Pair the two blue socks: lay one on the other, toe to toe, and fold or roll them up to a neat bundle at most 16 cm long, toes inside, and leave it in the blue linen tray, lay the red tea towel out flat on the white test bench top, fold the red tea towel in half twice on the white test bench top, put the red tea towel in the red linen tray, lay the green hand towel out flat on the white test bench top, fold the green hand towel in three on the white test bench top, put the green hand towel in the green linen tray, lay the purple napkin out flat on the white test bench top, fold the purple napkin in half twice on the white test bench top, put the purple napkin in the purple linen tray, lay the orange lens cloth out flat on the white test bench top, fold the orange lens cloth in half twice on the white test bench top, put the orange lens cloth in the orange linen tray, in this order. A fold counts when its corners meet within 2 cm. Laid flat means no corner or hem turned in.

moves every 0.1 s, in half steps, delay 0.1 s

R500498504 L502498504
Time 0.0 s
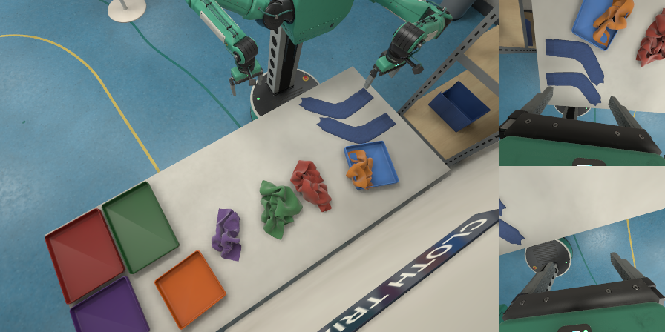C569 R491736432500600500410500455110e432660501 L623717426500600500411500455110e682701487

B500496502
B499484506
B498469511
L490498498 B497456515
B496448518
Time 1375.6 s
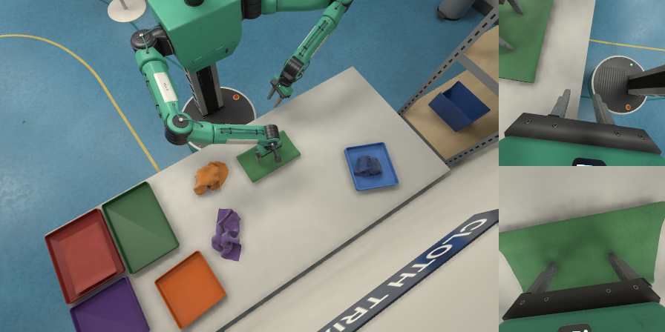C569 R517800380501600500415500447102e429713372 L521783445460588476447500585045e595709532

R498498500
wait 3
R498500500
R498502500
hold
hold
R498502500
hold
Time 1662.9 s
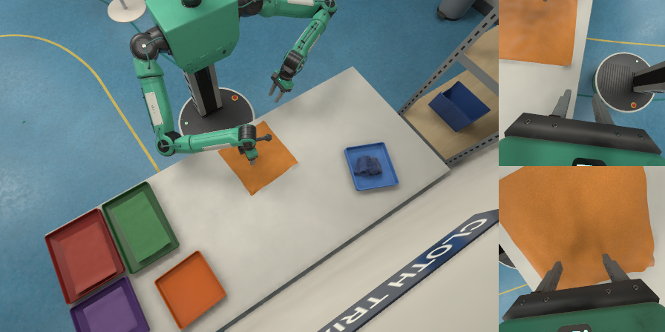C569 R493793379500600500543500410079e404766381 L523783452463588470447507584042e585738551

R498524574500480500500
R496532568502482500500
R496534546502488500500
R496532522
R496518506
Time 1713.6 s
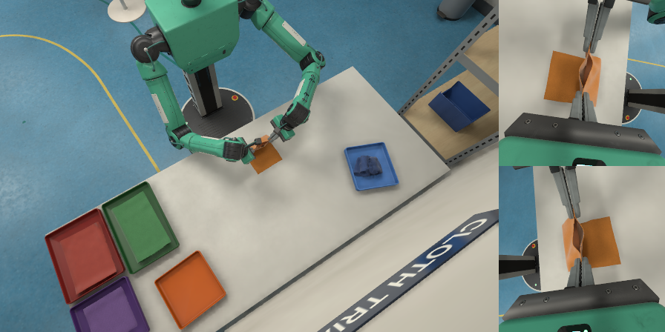C569 R498780377533586540553518417002e412781397 L519779390452587489448482584002e569755483

R520516468520500516500e522448460 L518518470524498514500
R518522470518500514500e524450464 L518524474520500512500
R516532474516500512500e520456470 L516532478518500510500
R514540478514500510500e518462476 L514540480514500508500
R512546482512500508500e518466482 L510546482512500508500
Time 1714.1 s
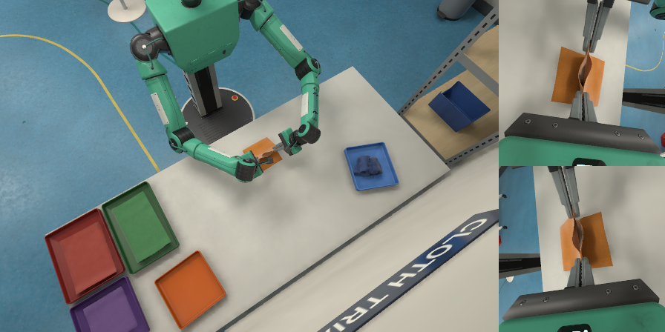C569 R504786368520581556549541423002e417768387 L524786382441581506451459577002e562753471

R510546484510500506500e520468486 L510548484510500506500
R508538490e512474488 L508540490
R504528496e504482490 L504530496
R500514500e502488494 L500514500
hold
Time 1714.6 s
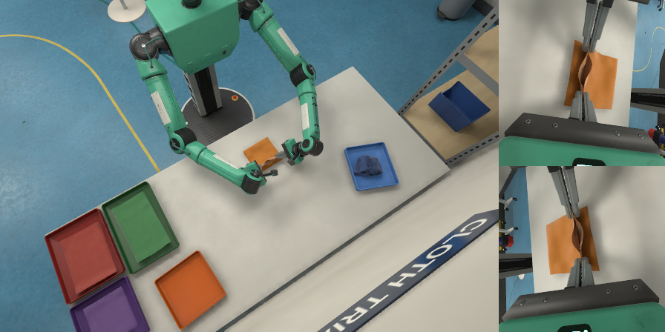C569 R506798365517577561547548426002e419761383 L527798378437577511454452574002e556755465

hold
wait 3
R498496504 L500498502
hold
hold
hold
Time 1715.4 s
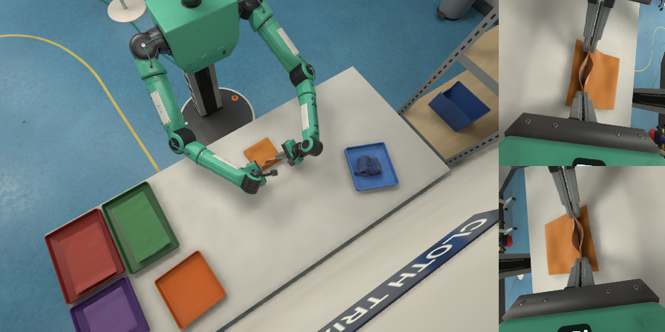C569 R506798365517577561547548426002e419761383 L527798378438577511453452574002e556754465

hold
R500498500500500500514 L500496502500500500515
R498498498498500498520 L504496502498500498520
R496496496496500498500 L506496502496500498500
R496494492494502496504 L508494500494500496504
R496488488490500494500 L512488498490500494500
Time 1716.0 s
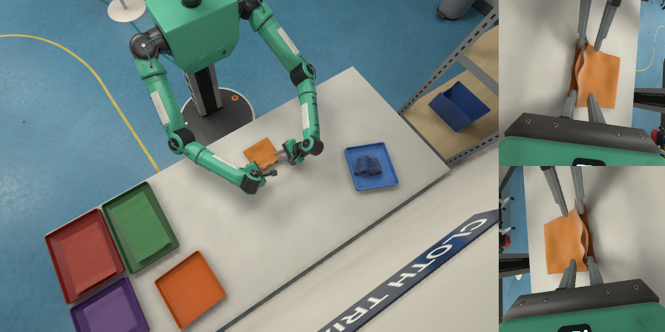C569 R506798364518578560547546425026e418761383 L528798378439578510453454575026e557754466

R494482484488500492500 L516482498488500492500
R494476482486500492500 L520476498488500492500
R492470482486500492504 L518468496486500492504
R496458490486500490500 L512456498484500492500
R496450496486500490504 L504450504484500490500
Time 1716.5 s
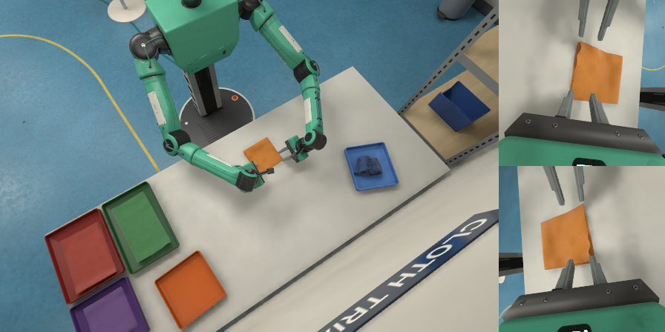C569 R505792359524583550550534420030e414761380 L533792377444583500450466580030e561753469

R486458498484500494500 L506456518488500492500
R472468494484498498510 L514468532490500494504e530492536
R456472490478498502500 L522472550488500492500
R442466490474496502508 L522468566484500490500
R430470500472496500500 L508474580486500492500
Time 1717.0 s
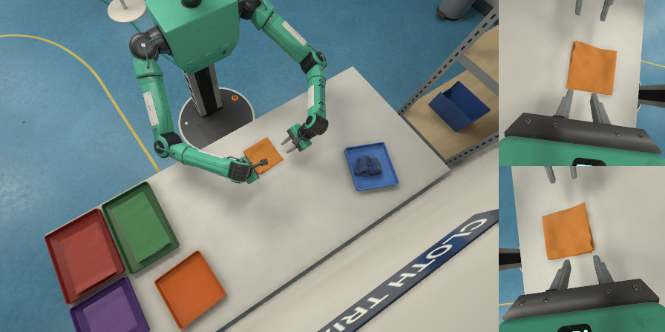C569 R496781357525591533553516416052e401759376 L537781386452587488448483583034e572751484

R424478506472498498504e424512496 L494484586488500494505
R434488508478500498500 L482492586488500494500
R452492508486500500500 L480492584490500494500
R476494506492500500500 L486492570492502494500
L490496550494502496500
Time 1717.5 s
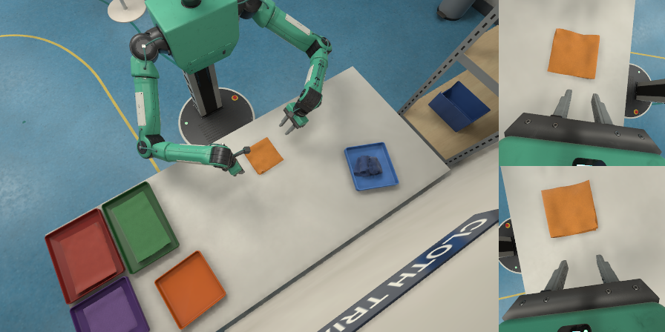C569 R482778358526595516553500415056e385761376 L534778408458588479447495585039e580754507

L494498526
hold
hold
L498496500500500500500
hold
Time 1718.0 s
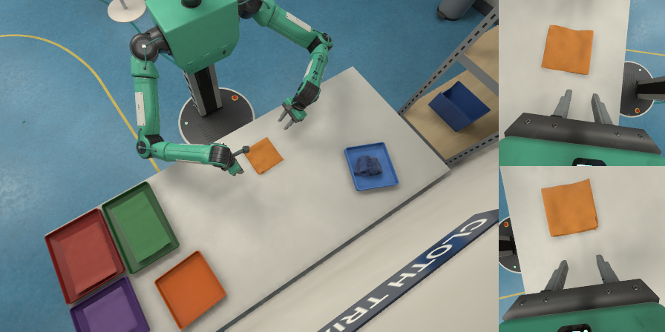C569 R482778358526595516553500415056e385761376 L533778411459588478447497585039e580754510

L498498502
hold
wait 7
R512504510498500504505 L490498514
R528508522496498508500 L478500528498500498505
R548514538492498512500 L468502544494500498500
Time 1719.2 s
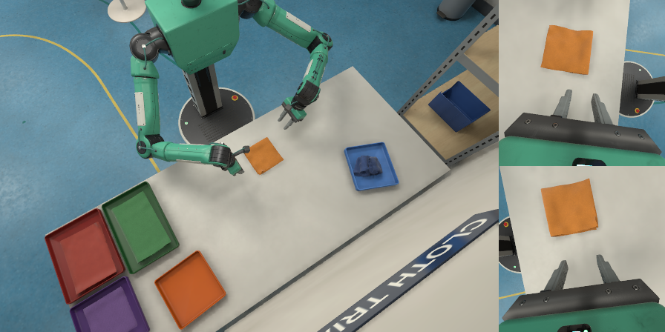C569 R484779359525596516553500415061e389761376 L532778413459588478447497585039e581754512

R560518544490498514503 L460502554494500496500
R568520550490498516500 L454502560494500496500
R566522550490498516500 L452504560494500498500e504498542
R562528546488500514500 L450506560496500498500
R558538544488500514500 L450508558496500498500
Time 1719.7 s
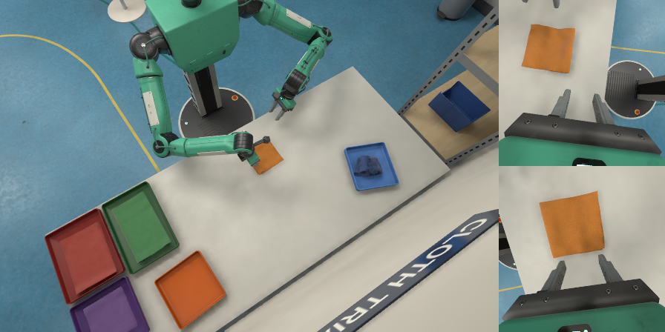C569 R499784370512599509555501416064e405760377 L522779426461588473447503585044e582754522

R552548540490498514500 L446512556496500498503
R544554536492498514505 L446514554498500498500
R526552522 L456510544498502498495
R510542508498500502500 L468506530
R498524500498500500497 L480504516
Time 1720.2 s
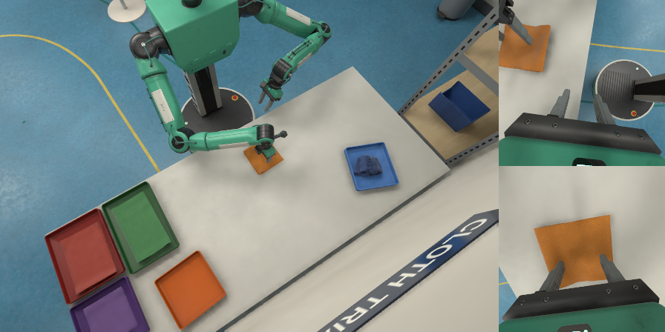C569 R512798379500600501555501417069e421762384 L509782441463588470447507585042e581756531

R498508500 L492500504500500500500
R498498502500500498500 L498498500
hold
R498498500
hold
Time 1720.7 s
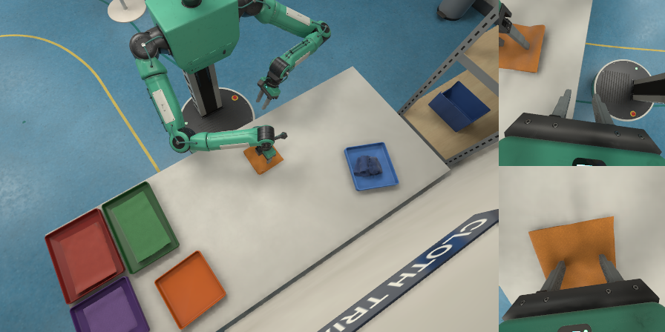C569 R512800380500600500555500417066e420762384 L507783442463588470447507585042e581756531

hold
hold
hold
hold
R496498500 L496500500
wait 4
R498500500
R498502500
R498504500
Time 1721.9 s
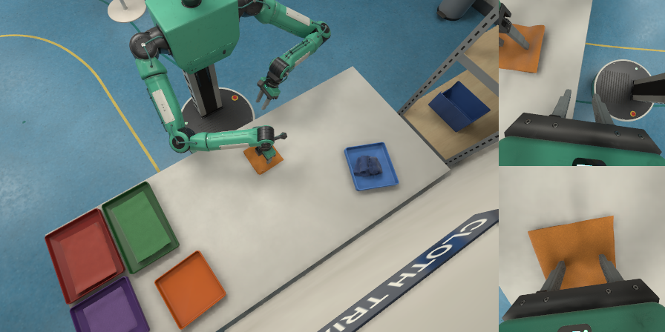C569 R512801379500600500555500417066e420762384 L507783442463588470447507585042e581757531

R498504500
R498504502
R498504502
hold
R498502500
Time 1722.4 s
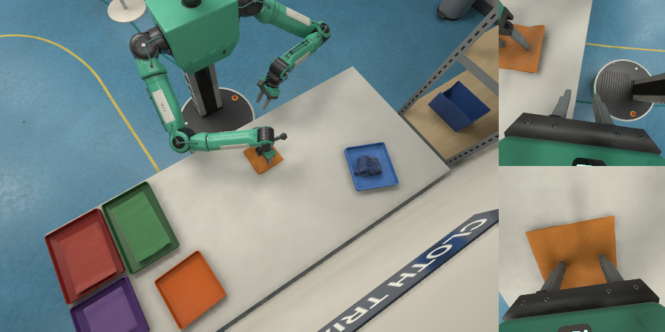C569 R512802379500600500555500417066e420763384 L507783442463588470447507585042e581757531

R498504500
R494506504
R490504510
R486504516
R482504520
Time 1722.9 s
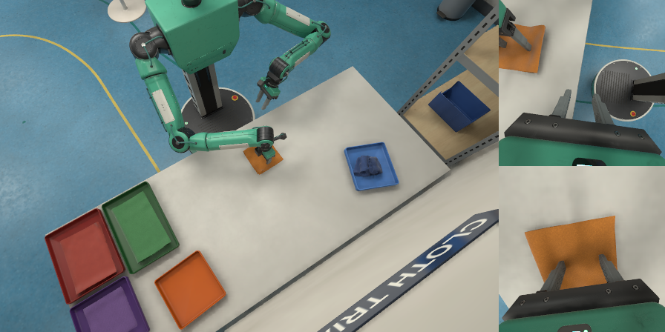C569 R511803380501600500555499417066e419764384 L507783442463588470447507585042e581757531

R478504524
R476504526
R476504530
R474504532502502502500
R472504534
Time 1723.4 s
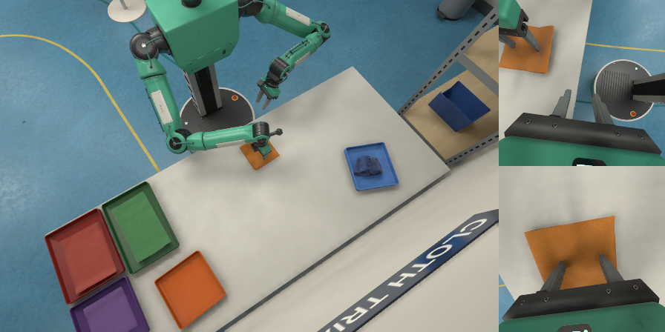C569 R507803387501600500555499417066e414767385 L507783442463588470447507585042e581757531

R472504534
R470504534
R470504536
R470504536
R470504536502502500500
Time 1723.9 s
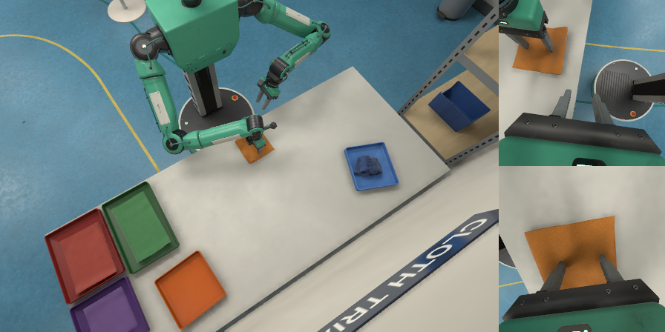C569 R500802395501600500555499416066e409770386 L507783442463588470447507585042e581757531

R470504534
R472504534
R474504532500500502500
R474504530
R476504528
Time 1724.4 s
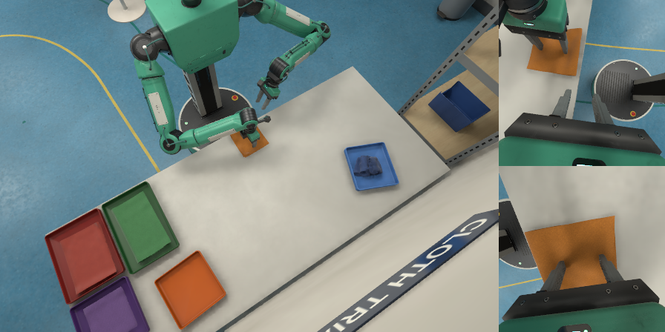C569 R494803404501600499554499416066e405774387 L507783442463588470447507585042e581757531

R478504526502502502500
R480504524
R482504520
R488504514
hold
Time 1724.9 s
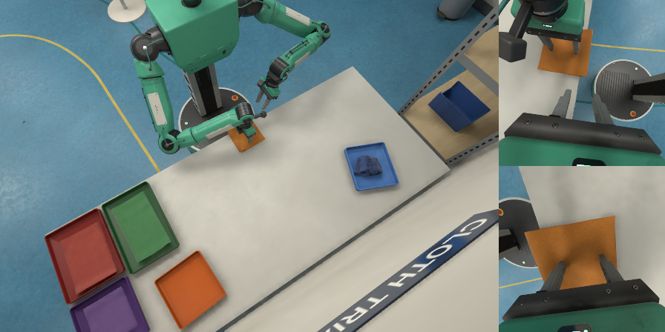C569 R489803409500600500553500415066e403775388 L507783442463588470447507585042e581757531

hold
R496502502
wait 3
R496492502
R494480502502500500497
R488470500504500494500
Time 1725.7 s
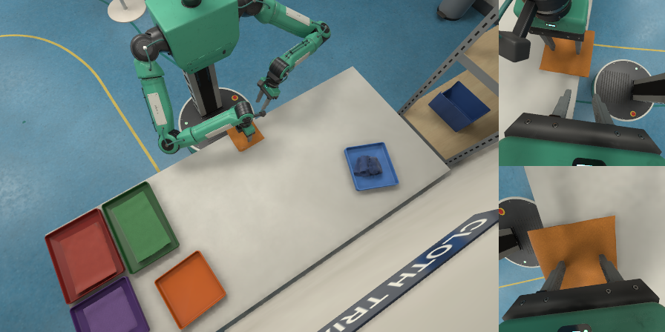C569 R489801410500600500553500415066e403775388 L507783442463588470447507585042e581757531

R480464500506500488494
R464456502510500480500
R452452506514500474489
R442460510514500472500
R436472512512498470494 L496500500
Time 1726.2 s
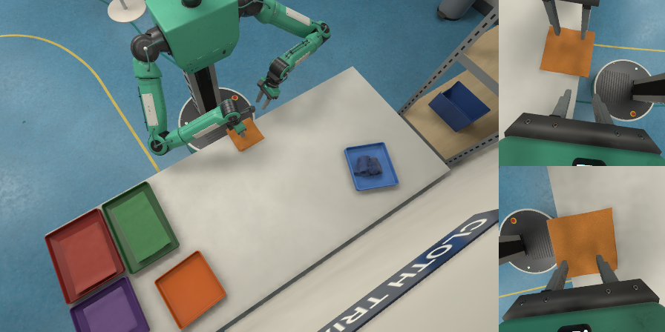C569 R479790411519598510553498415055e387776387 L507783442463588470447507585042e581757531

R434480516510498470500 L484510500
R434486518510498472494 L468522500
R434506526510498476500 L452538504498500498500
R436530532508500482500 L446550506496500496505
R446550530500500484500 L460564512490500494500
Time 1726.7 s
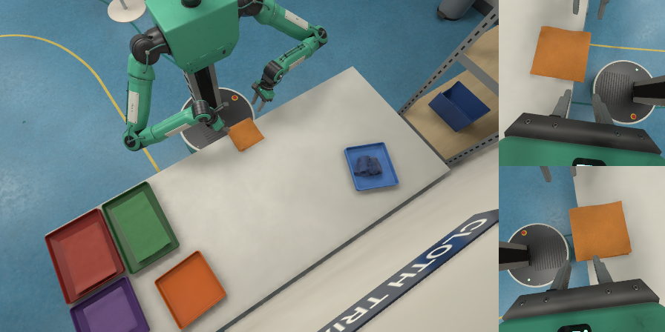C569 R462790416541589518553493416043e355778396 L498791442464588469447509584047e577764528

R460564522490500486503 L476572520482500490500
R470570516482500486500 L486568524478500486500
R476566512476500486503 L490556520476500484500
R484548508474500484500 L494538512476500484500
R492526506474500484500e458492536 L496520504474500484503
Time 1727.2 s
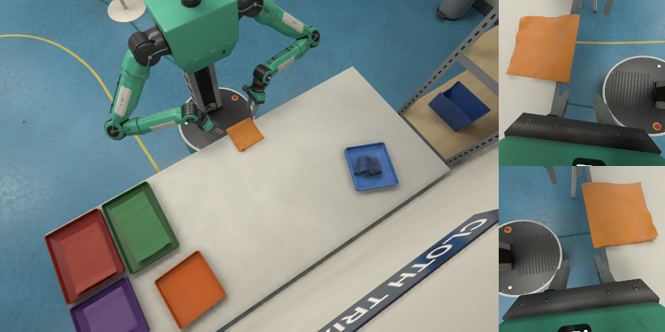C569 R454806420552585506551475418048e337778408 L494806446473585454449528582047e572770538

R496514504472500484500e464494534 L498512502472498484500
R498510502474500484504e468508548 L498510502474498484500
R498508504478500486500e476516552 L498506504480500486500
R502502504484500488500e484522558 L498504502484500490500
R510498506486498488500e498554614 L500504502486500492500
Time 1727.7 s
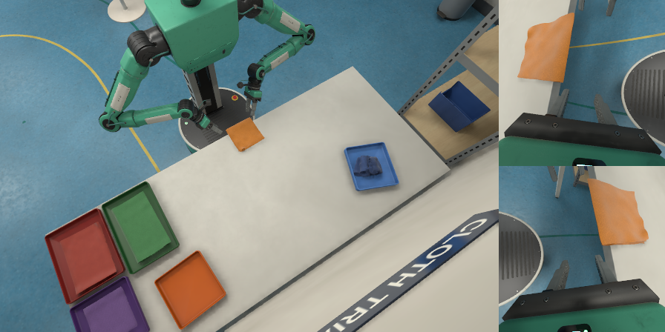C569 R454809421564576487546449427052e327780423 L494809446485575436455553572050e566774548

R504502504486500490500e510578690 L500504502486500490504
R496506502484502490500e532576746 L498502502484500490500
R492506502480502490505e548550742 L498502500480500488500
R496506500478502488500e548520700 L498502500478500488500
R500502498476502486500e536496650 L498500498476500486500
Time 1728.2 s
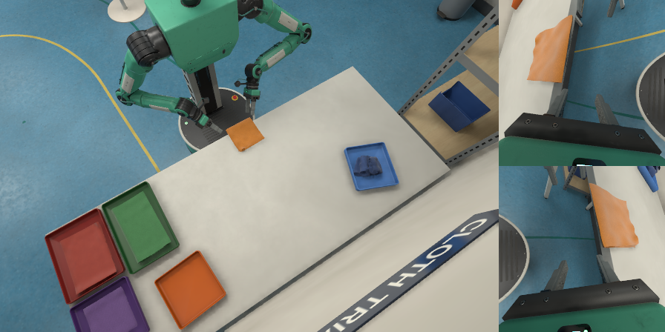C569 R454810421572566477540434437057e334794476 L494810446492565424461568562054e562776555

R502500498472502484500e520484610 L498496496474500484504
R502494498472502484500e504480578 L498494496474500482500
R502492498472502482504e496480554 L498492496474498482500
R504492500472500482500e494480544 L498490496474498484500
R504492500472500482500e496482536 L498490496472500484505
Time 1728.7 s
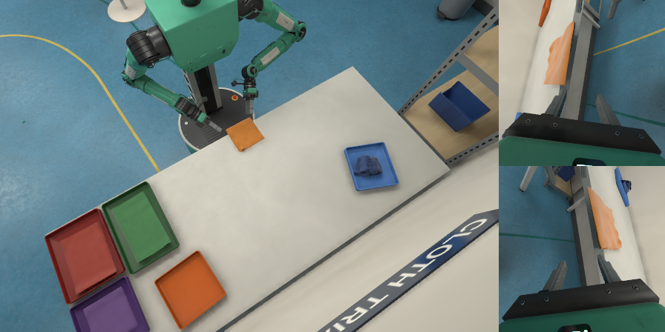C569 R455810421579549463529416454061e336790494 L493809445500548412471584546058e557779561

R504490498474500482500e494484524 L500492496472500484500
R506490498474500484507e494490512 L498492492474500484506
R514490496478502486500e504500506 L496488482478500486500
R530488488482502488504e530518504 L496486464484500488503
R554488474e574538512 L498488440492500494500
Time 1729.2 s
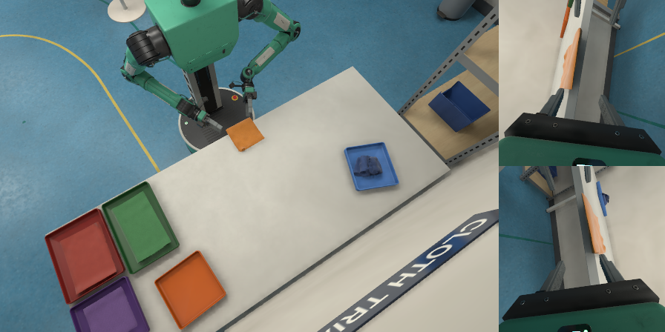C569 R459807419585526453515404476072e337789499 L493806441505525403485596524072e549783564

R566490468e604544518 L500492428
R558492472e598534518 L502494438
R538496482e568520512 L500498460
R516498494e534510506 L498498482
Re510504502
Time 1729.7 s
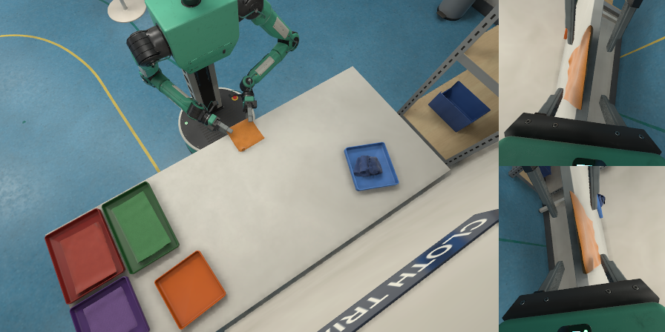C569 R471805413585525453515404476072e357796503 L493806427505524403485596523072e548789553

R498498500
R498498500
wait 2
R498500502
L500498502
hold
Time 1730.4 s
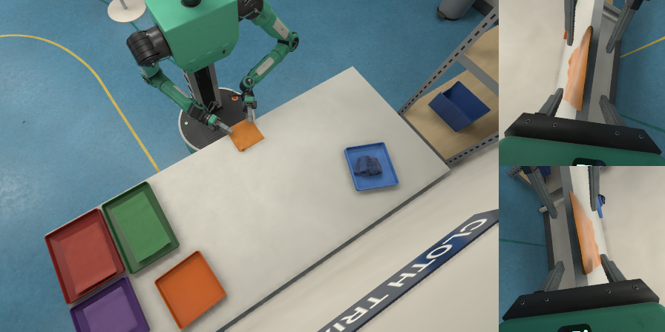C569 R471805413585525453515404476072e357796503 L493805427505525403486596524072e548789553

hold
hold
R498494504500500498488e504496510 L496496504500500500488
R496488510500500498473e510492520 L494490506500500500473
R494484512500500500500e512490524 L494488508
R494486510500500500482e510492522 L494488510500500500484
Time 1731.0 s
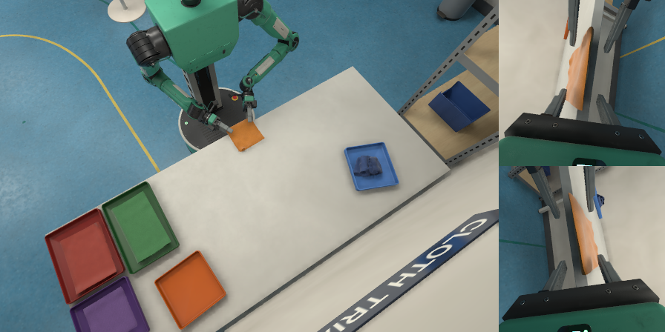C569 R471804415585524453514404476045e359795506 L493804428505525403485596524045e548789553

R494490506500500500500e506492516 L494488508
R496490506500500500487 L496490506500500500487
R496492504 L496494504
R496496504500500500490 L496496504498500500490
R498500502 L496498502
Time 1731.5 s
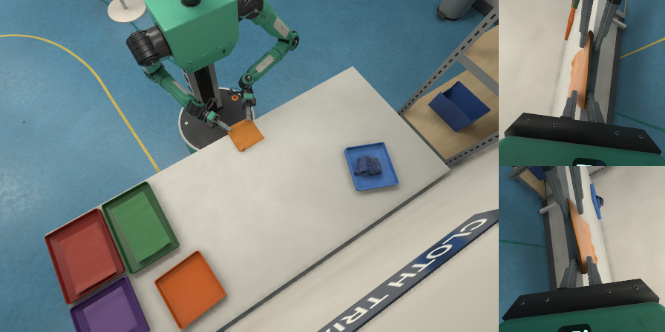C569 R470802416585525453515404476019e360794509 L492802429505525403485596524020e548788554

R498502502500500500497 L498502502500500500497
hold
R498500502500500500503 L498500500500500500505
L498500500
R498500500500500500495 L500500500500500500495
